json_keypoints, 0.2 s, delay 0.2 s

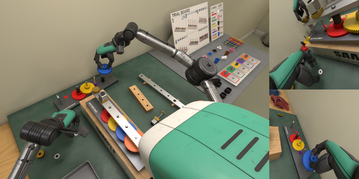R 708 -82 136, 3 3 -100, 74 67 4, 16, tips 14 33 124, 24 63 125, 7 65 125, -10 43 56, -22 42 51. L 538 172 51, 2 -1 -100, -79 61 -2, 32, tips 15 -23 124, 24 -70 126, 6 -70 125, -10 -40 66, -21 -39 59. Base. Camera 201 189 621, 48 -46 -75, -62 -78 8
{"right": {"points": [704.7, -85.3, 256.3, 694.8, -94.2, 135.7, 721.6, -69.7, 137.2], "thumb": [14.2, 33.1, 123.7], "index": [24.0, 63.2, 125.4], "middle": [6.5, 65.4, 124.5], "ring": [-10.2, 43.2, 56.4], "little": [-22.0, 41.6, 51.1]}, "left": {"points": [536.6, 173.1, 171.2, 517.8, 187.8, 50.8, 559.1, 155.9, 51.8], "thumb": [14.8, -23.0, 124.4], "index": [24.0, -70.4, 125.8], "middle": [5.9, -70.1, 125.4], "ring": [-10.2, -40.3, 66.0], "little": [-21.5, -39.4, 59.2]}, "base": [0.0, 0.0, 0.000]}

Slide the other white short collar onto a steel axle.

{"right": {"points": [711.8, -51.7, 255.9, 707.1, -54.8, 135.5, 725.3, -43.4, 136.4], "thumb": [15.9, 41.1, 121.6], "index": [23.2, 59.0, 124.3], "middle": [6.5, 62.3, 123.4], "ring": [-10.6, 43.2, 56.7], "little": [-21.6, 41.6, 51.1]}, "left": {"points": [537.4, 173.6, 136.7, 518.4, 188.1, 16.3, 559.7, 156.2, 17.2], "thumb": [14.9, -23.1, 124.4], "index": [24.0, -71.2, 125.8], "ring": [-10.2, -40.3, 66.1], "little": [-21.3, -39.4, 59.2]}, "base": [-0.2, 0.0, 0.000]}
